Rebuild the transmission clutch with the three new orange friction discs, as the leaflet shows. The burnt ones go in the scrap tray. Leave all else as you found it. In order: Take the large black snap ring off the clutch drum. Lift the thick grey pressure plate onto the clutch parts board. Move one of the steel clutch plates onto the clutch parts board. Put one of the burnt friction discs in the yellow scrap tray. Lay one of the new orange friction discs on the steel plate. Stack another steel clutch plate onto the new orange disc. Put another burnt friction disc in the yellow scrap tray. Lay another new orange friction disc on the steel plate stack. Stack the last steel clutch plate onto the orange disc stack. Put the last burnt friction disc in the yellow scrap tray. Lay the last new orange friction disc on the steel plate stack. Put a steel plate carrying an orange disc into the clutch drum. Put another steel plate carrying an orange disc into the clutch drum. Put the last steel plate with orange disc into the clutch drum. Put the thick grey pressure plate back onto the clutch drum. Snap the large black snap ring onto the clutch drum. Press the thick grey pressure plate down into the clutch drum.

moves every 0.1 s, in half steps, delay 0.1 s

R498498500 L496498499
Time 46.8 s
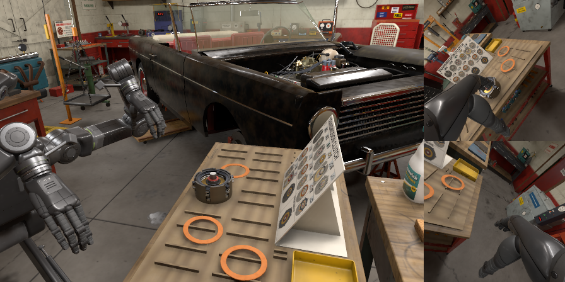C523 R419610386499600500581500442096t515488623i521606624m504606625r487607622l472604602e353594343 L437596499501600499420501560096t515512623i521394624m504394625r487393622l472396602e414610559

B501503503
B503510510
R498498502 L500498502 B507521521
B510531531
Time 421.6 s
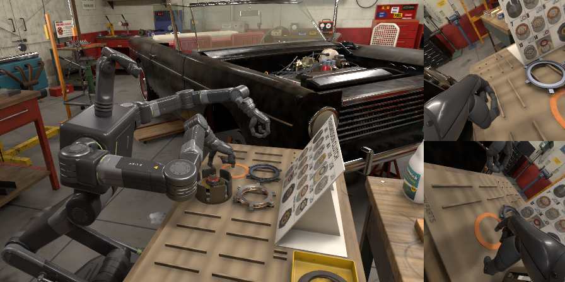C523 R505649528500600499597500524041t515510616i515589623m506543574r490540566l478539560e472614444 L549636569495597477404501527000t517459606i520450607m507456568r490458560l478459554e463605627

R496516499t501512495i501490489
R498514498t501507498i501490496
R498514498i501494500
R498512498i500495500
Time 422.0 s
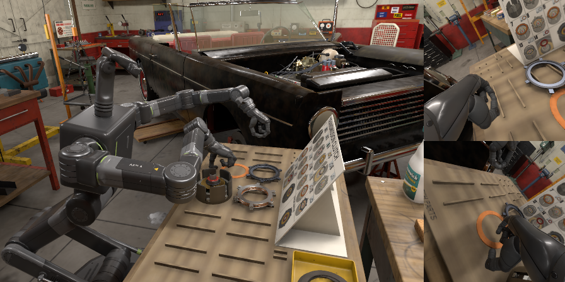C523 R505653528500600499597500524020t517523606i516574608m506543574r490540566l478539559e472616443 L549636569495597477404501527000t517459606i520450607m507456568r490458560l478459554e463605627

R498508500i500497500
R498504500
Ri500498499
R498500498t500504499i501495498m500500498r500500498l501501499
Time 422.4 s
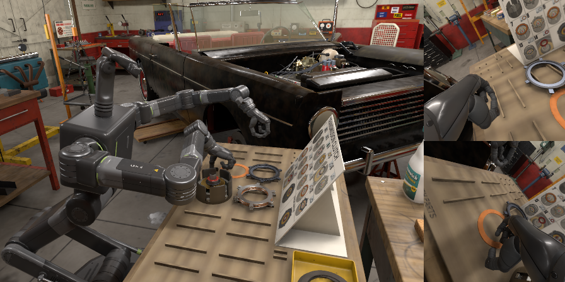C523 R505655528500600499597500524018t517523606i517569608m506543574r490540566l478539559e472617443 L549636569495597477404501527000t517459606i520450607m507456568r490458560l478459554e463605627

R498498498t499500500i500499500m500501500r500499500l501500500
Rt500503500i500498500m500500499r500500499l501500499
Rt500500501i499503501m500500501r500500501l500500501
Ri500502500
R498500498
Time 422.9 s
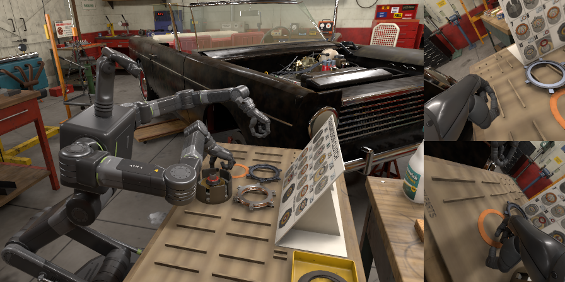C523 R505655528500600499597500524014t517526606i517566607m506543573r490540565l479539559e472617443 L549636569495597477404501527000t517459606i520450607m507456568r490458560l478459554e463605627

R498504498
R498506498
R500506500
R500506500
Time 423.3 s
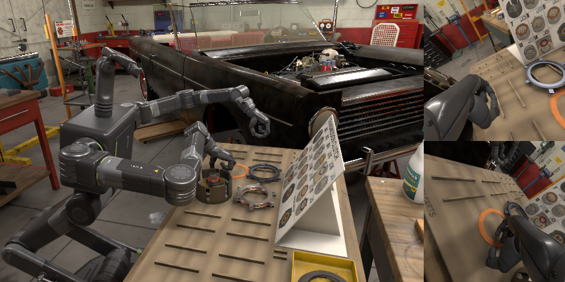C523 R505656528500600499597500524015t517526607i517568607m506543574r490540566l479539560e472618443 L549636569495597477404501527000t517459606i520450607m507456568r490458560l478459554e463605627

R500504500
R500504498
hold
hold
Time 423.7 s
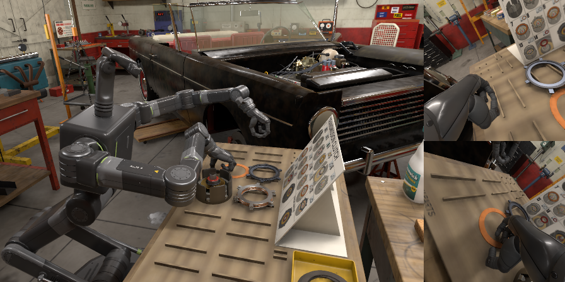C523 R506657528500600499597500524015t517525607i517568607m506543574r490540566l479539560e471618443 L549636569495597477404501527000t517459606i520450607m507456568r490458560l478459554e463605627

hold
hold
R498500500
hold
hold
R497502497
hold
Rt501500500i500500501
hold
Ri499500501
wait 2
Rt500505500i500496501
R498500498
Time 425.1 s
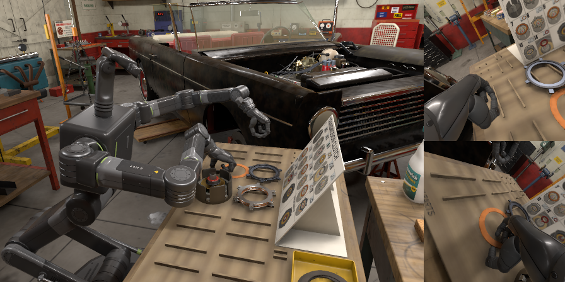C523 R506658528500600500597500524015t517526606i517568607m506543574r490540566l479539560e471619443 L549636569495597477404501527000t517459606i520450607m507456568r490458560l478459554e463605627

Ri500495500
Rt500502500i500495500
Rt500497500i501495500
Ri501495500
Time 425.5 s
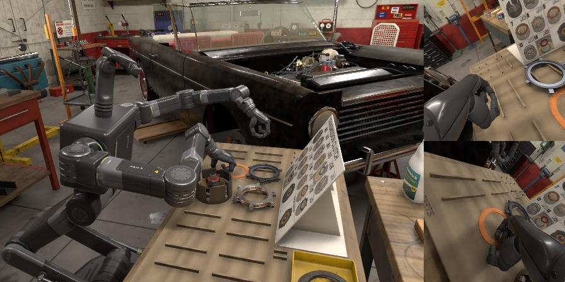C523 R506658528500600500597500524009t517530606i518564607m506543574r490540566l479539560e471618443 L549636569495597477404501527000t517459606i520450607m507456568r490458560l478459554e463605627

Ri501495500
R496500499i500495500
Ri500496500
Ri500496500
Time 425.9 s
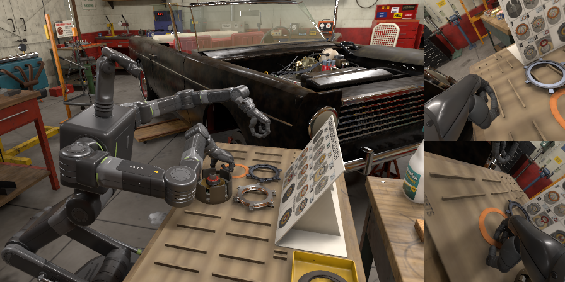C523 R506658528500600499597500524009t517528606i519559607m506543574r490540566l479539560e471618443 L549636569495597477404501527000t517459606i520450607m507456568r490458560l478459554e463605627

Ri500498500
Rt500502499r500500499l500500499
Rt500504499i500497499m500500497r500500497l501500497
hold
Rt501503500i501497499m500500497r500500497l501500497
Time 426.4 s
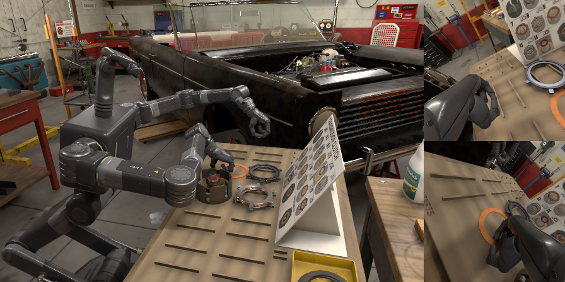C523 R506658528500600499597500524005t517530606i519556607m506543572r490540564l479539558e471618443 L549636569495597477404501527000t517459606i520450607m507456568r490458560l478459554e463605627

Rt501503499i501496498m500500497r500500497
Rm500500497r500500497l500500498
Rm500500497r500500497l500500498
Rm500500497l500501498
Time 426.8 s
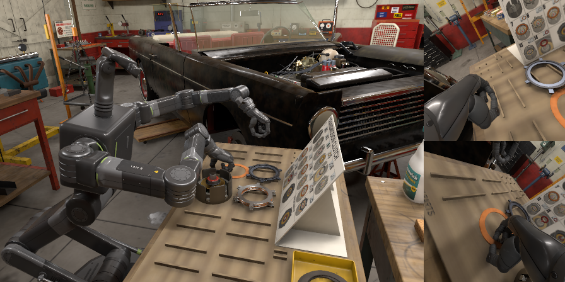C523 R506658528500600499597500524004t518531606i519557608m506543569r490540561l479539555e471618443 L549635569495597477404501527000t517459606i520450607m507456568r490458560l478459554e463605627

R498498500
R496496499m500501498r500501498l500501499
R496494499
R495492497
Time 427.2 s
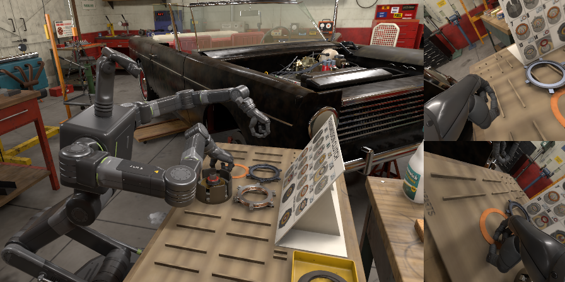C523 R506658528500600499597501524004t518531606i519557608m506544566r490541558l478540553e471618443 L549636569495597477404501527000t517459606i520450607m507456568r490458560l478459554e463605627

R493492496t499502499m500500499r500502499l500501499
R491494496
R491496496
R493496496
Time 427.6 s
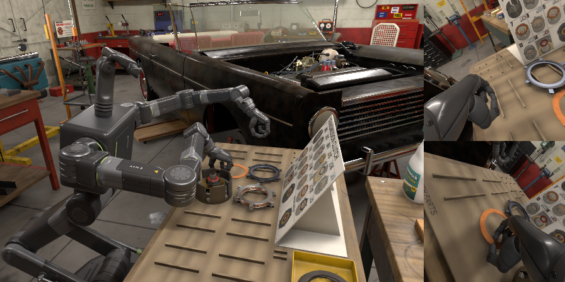C523 R505657528500600499597500524004t518532606i519557608m506544565r490542557l478541552e471618443 L549635569495597477404501527000t517459606i520450607m507456568r490458560l478459554e463605627

R493494496
R494492499
R496490499
R496490499
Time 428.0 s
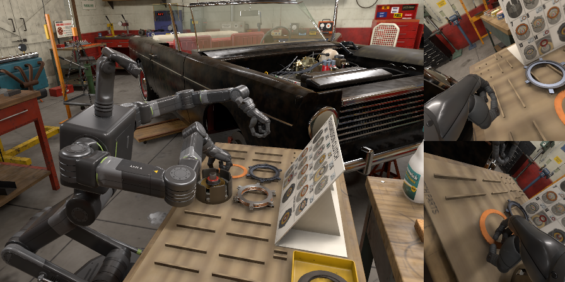C523 R504656528500600499597500524004t518532607i519557608m506544564r490543557l478541552e471618442 L549635569495597477404501527000t517459606i520450607m507456568r490458560l478459554e463604627

R496490499
R496492499
hold
hold
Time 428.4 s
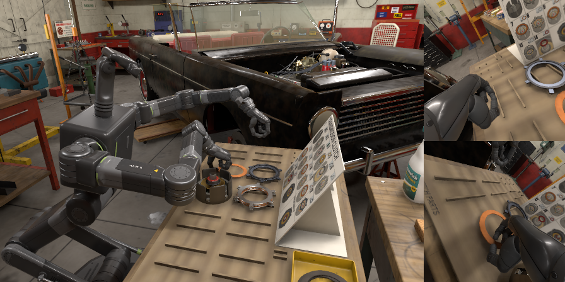C523 R503655528500600499597500524004t518532606i519557608m506544564r490543557l478541552e472617443 L549636569495597477404501527000t517459606i520450607m507456568r490458560l478459554e463605627

hold
R498496498500500498500
R497494497501500496500
R497494497502500492500
R497494497503500488500
R497494497505500489500t500502499i500496499
